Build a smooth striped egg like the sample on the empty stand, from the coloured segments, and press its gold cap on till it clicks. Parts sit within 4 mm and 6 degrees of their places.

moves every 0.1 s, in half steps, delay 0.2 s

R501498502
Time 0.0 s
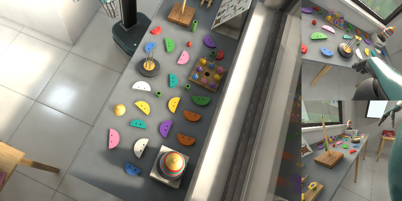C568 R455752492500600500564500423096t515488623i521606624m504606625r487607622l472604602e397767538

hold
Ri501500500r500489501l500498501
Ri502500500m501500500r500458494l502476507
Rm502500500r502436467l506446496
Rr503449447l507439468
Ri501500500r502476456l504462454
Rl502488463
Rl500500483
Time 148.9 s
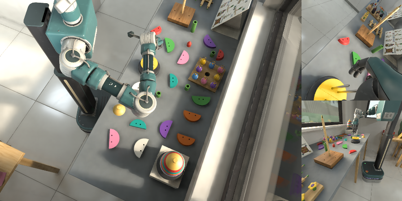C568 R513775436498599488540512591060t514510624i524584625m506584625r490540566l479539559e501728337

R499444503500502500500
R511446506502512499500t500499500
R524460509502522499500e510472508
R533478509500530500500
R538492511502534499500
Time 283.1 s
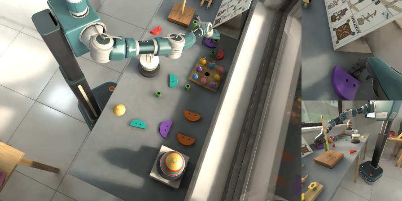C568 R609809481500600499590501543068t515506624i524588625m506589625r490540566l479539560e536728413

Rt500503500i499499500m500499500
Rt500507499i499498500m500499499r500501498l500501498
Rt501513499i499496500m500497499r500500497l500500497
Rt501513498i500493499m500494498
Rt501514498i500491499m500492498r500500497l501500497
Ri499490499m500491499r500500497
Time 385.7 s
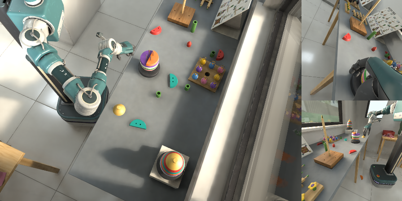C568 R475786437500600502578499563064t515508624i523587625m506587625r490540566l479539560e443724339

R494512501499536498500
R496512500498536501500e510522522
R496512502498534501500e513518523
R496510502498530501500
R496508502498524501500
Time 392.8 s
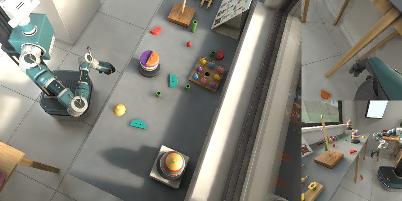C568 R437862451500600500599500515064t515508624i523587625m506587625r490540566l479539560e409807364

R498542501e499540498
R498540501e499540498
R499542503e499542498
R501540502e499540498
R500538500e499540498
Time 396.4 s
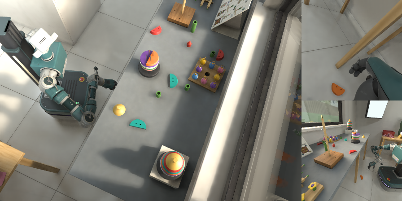C568 R437927451500600500599500515064t515508624i523587625m506587625r490540566l479539560e409872364

R500502500
hold
hold
hold
R504512498
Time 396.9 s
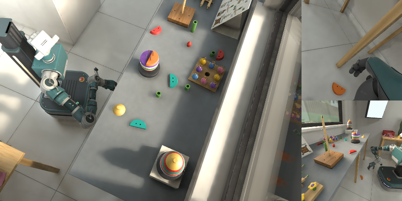C568 R437928451500600501599500515064t515508624i523587625m506587625r490540566l479539560e409874364

R510526493
R517540488
R522550486499500503500
R528564480
R534576478e486514493
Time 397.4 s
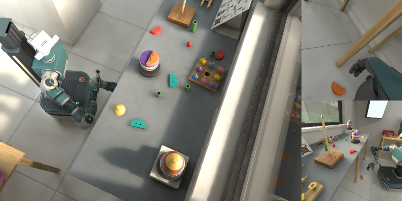C568 R441936449499600500599501515064t515508624i523587625m506587625r490540566l479539560e407877362

R535582475501498502500
R535582475499498503500
R537582474
R538580476500500500500e496520511
R535580475501500502500e500518513
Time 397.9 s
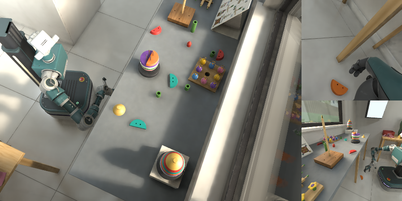C568 R449956443497600499599503516064t515508624i523587625m506587625r490540566l479539560e404880362

R535578475499500503500
R534580473
R534580473500498500500
R531582477500498500500e503528531
R527582483
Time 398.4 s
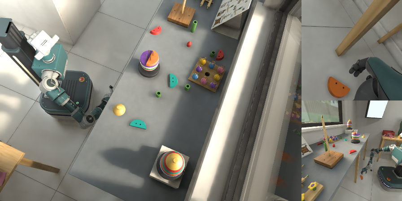C568 R459979435495600499599506516064t515508624i523587625m506587625r490540566l479539560e404887367

R517572490500500500500
R506560495
R502546499
R500534500
R500516500
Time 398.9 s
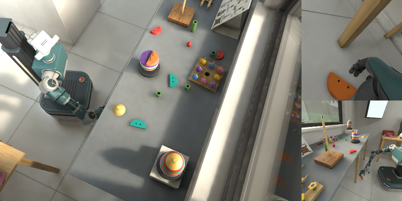C568 R464998432493600499598507517064t515508624i523587625m506587625r490540566l479539560e404895376

hold
hold
R498500501
hold
R500502500
R500504500
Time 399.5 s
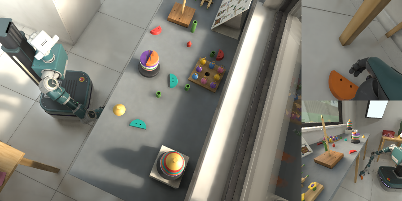C568 R464999432494600499598506517064t515508624i523587625m506587625r490540566l479539560e403898379

R500508500498502501500
R502508499
R502508499
R499510498
R499510498
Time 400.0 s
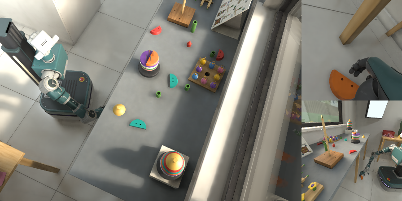C568 R464999432493600499598507516064t515508624i523587625m506587625r490540566l479539560e403899381

R500508500
R500508500
R500510500
R500510500
R500510500
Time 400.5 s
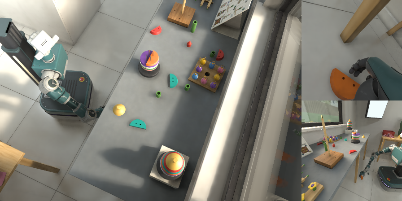C568 R464999432493600499598507516064t515508624i523587625m506587625r490540566l479539560e402901382

R500510500e505502511
R500506500
R502504499
hold
R499502503
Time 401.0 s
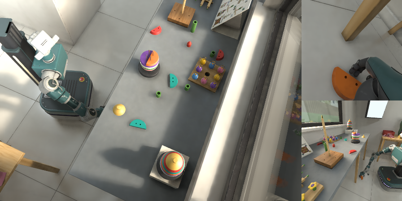C568 R464999432494600499598507516064t515508624i523587625m506587625r490540566l479539560e403902384

hold
R500502500
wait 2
R499500498
hold
Ri501500500
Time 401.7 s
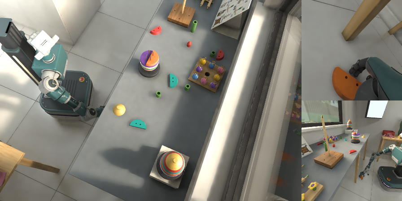C568 R464999432494600499598506516064t515508624i523586625m506586625r490540566l479539560e402902385

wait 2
Rm500501501
Rt500506500i500494500m500495500
Ri500489500m500489500
Rt500506500i499494500
Rt500505500i500495500m500495500
Ri500497500m500498500
R500498500t500500501i500499500
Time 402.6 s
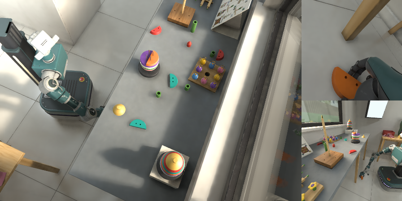C568 R464999432494600499598507516049t515513624i524578625m506577625r490540566l479539560e402902385

Rt500505500i499497500m500496499r500500499l500500499
Rt501511499i499495500m500494499r500500497l501500497
Rt501514498i499494499m500493498
Rr500500497
Rt501514498i500492499m500491498r500500497l501500497
hold
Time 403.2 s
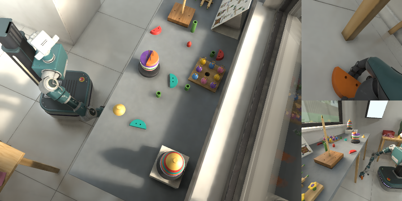C568 R464999432494600499598507516046t515515624i523576625m507576625r490540563l479539557e402902385

Rt500513498m499492499r500500497
Rt500512498i499494499m499493499r500500497l500500498
Rt500511499m499494499l500500498
Rt500510499i500495499r500501497l500500498
Ri500496499m500495499l500501498
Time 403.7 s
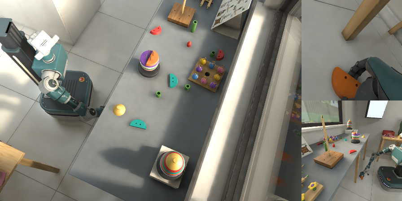C568 R464999432493600499598507516045t515515624i524575626m506575625r490540559l479539554e402902385

Rt500509499
Rr499502499
Rl500501500
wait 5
Rt500510499r500501499l500501499
R499498498
hold
hold
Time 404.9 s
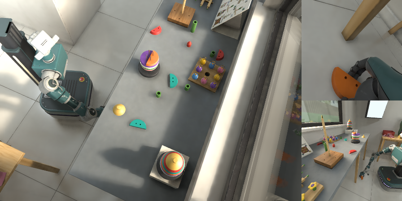C568 R464999432493600499598507516046t515514624i524575625m506575625r490543556l478542551e402902385

hold
R501498502
R501496502
R500492500
R500490500
R500490500
R500490500
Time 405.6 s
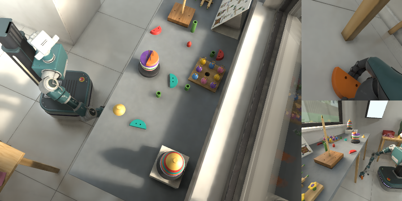C568 R464999431494600498598507516046t515515624i524575625m506575626r490543556l478542551e403901384

hold
hold
hold
R500488500
R500476500
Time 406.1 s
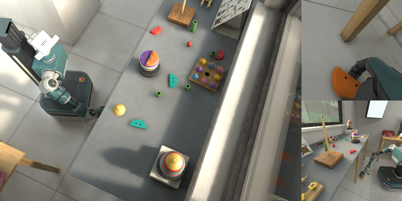C568 R464999432494600499598507516046t515515624i524575625m506575626r490543556l478542551e403901383

R500464500
R500456500
R500444500
R496434500500502500500e510464465
R493420499500504500500
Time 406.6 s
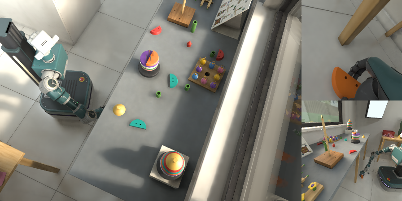C568 R464999432494600498599506516046t515515624i524575625m506575626r490543556l478542551e403897378

R489412496500506500500
R488410497498508501500
R486410498499508503500e502456462
R486408498501508502500e502454466
R487408495500508500500e498456468
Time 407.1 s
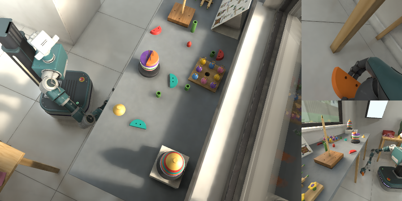C568 R462979431494600498599506511046t515515624i524575625m506575626r490543556l478542551e404887366

R488408497500508500500e500460471
R488410497500508500500e500462476
R488410497499508503500e499460478
R486408498499510503500e500460480
R485408496500510500500e500462480
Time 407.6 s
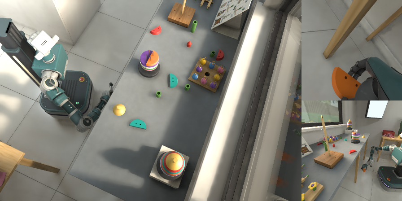C568 R458954430494600499600506504046t515515624i524575625m506575626r490543556l478542551e403875358

R486410498500508500500e501462482
R486408498498508501500e502462486
R486408498500508500500e502460490
R488408497500508500500
R488406497501508502500
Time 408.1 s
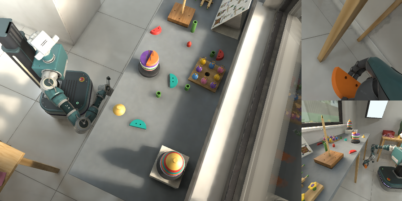C568 R454929429494600500600506495046t515515624i524575625m506575626r490543556l478542551e403865353

R486406498499510503500
R486408498498510501500
R487408500500508500500e506454499
R488408497500508500500e505450498
R488408497498508501500
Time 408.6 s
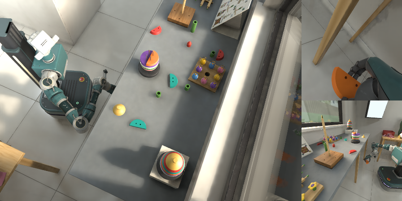C568 R451903428494600500599506487046t515515624i524575625m506575626r490543556l478542551e404854351

R488408497498508501500
R490406498500508500500
R489408496500508500500
R491408495500508500500e502448504
R491408495500506500500e492426502
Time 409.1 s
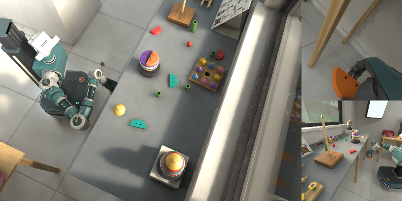C568 R447876426494600501597506478046t515515624i524575625m506575626r490543556l478542551e406840352

R491408495500506500500e480412500
R492408493499508503500e475416503
R493406494501508502500e469412505
R493406494500506500500e468418506
R495408494499506498500e467426509
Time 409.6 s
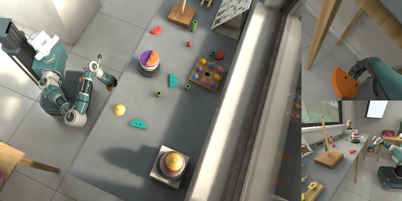C568 R445853424494600501596506472046t515515624i524575625m506575626r490543556l478542551e403822352

R497410493500506500500e466432511
R497408493500506500500e465436514
R496408491498506501500e464438517
R496408491498506501500e461440520
R498408492499506498500e465446520
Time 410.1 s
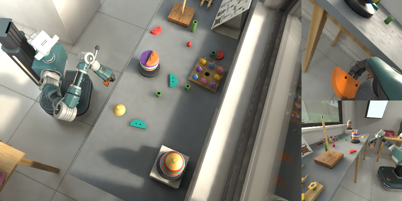C568 R444828422494600502594507467045t515515624i524575625m506575626r490543556l478542551e393801355

R500408491499504498500e467450524
R507414486500504500500e471454524
R527434472500504500500e489476518
R552458459499504498500e507496510
R568486451e519510502
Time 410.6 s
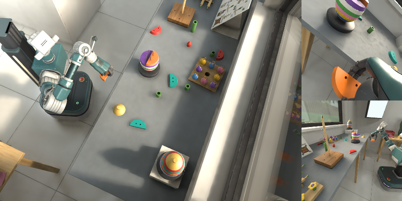C568 R445802418494600502592507462045t515515624i524575625m506575626r490543556l478542551e384785363

R571504452e523516498
R564512458e521518497
R554516464e519516498
R537524479t501509499i499497500r500500501l501499501
R517532490
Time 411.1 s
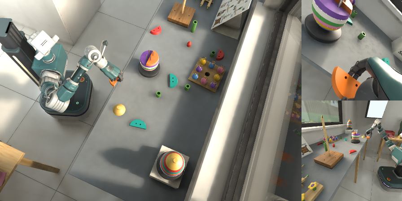C568 R463800405494600502592507461045t515515624i524575625m506575626r490543556l478542551e390789364

R505530496
R498524501
R497512503
hold
hold
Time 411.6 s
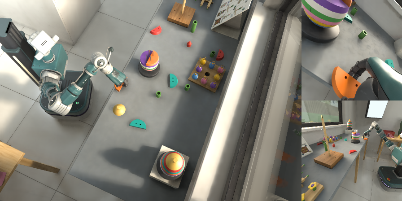C568 R467807403494600502592506461045t515515624i523576625m506575626r490543557l478541552e390792361

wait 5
R497500503t499508499
R497502503
R499504503
R498504501
R498502501
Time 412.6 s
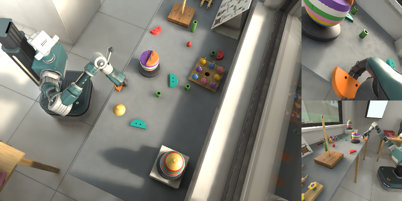C568 R467808403494600502592506461046t515515624i523576625m506575626r490543557l478541552e390792361

R498502501
hold
R498502501
hold
R499500503
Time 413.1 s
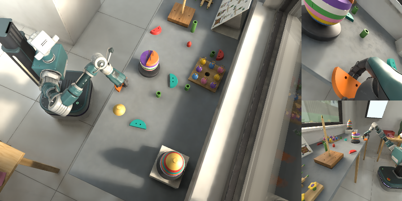C568 R467809403494600502592506461046t514515624i523576625m506575626r490543557l478541552e390793360

R499500503
hold
R498500501
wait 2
R496500502
hold
R495500502
R494500505
R492500506t501509499i500496500m500495498
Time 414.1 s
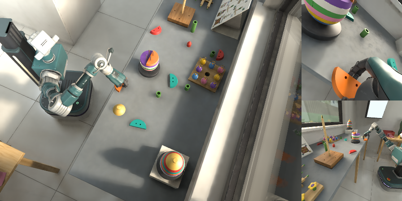C568 R467810403494600502592506460045t514515624i523576625m506575626r490543557l478541552e390793360

R494500505
R495500504
hold
R496500502
hold
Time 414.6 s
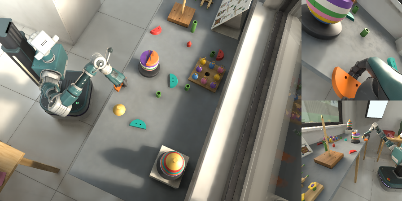C568 R465810404494600502592506460045t515515624i523576626m506575625r490543557l478541552e390793360

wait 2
Rt500504500i500498500m500497500
Rt500499500i500499500m500499500
Ri500501500m500501500
Rt500499500i500502500m500502500
Rt500498500i500503500m500503500
R499500503t500497500i500504500m500503500
Rt500495500i500509500m500506500r500499502l500499502
Rt500498500i500509500r500498506l501497503
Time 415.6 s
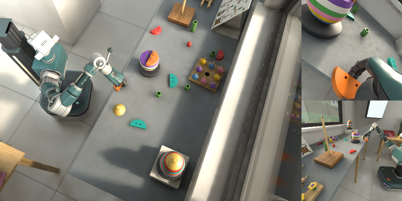C568 R465810404494600502592506461050t515512624i523577626m506578625r490543557l478541552e390793360

Ri500508499r500499504l500498505
Ri500505499
Rr500500502l500500502
Ri500499500m500501500l501500502
Ri500497500r500500502
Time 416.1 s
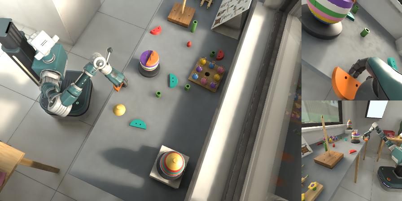C568 R465810404495600502592506461060t515510624i523587625m506583625r490542561l478539557e390793360

Ri500496500r500500502l500500502
Rr500500502
hold
Rm500502501r500499501
R498494501r500499501
R498488501
R499476503
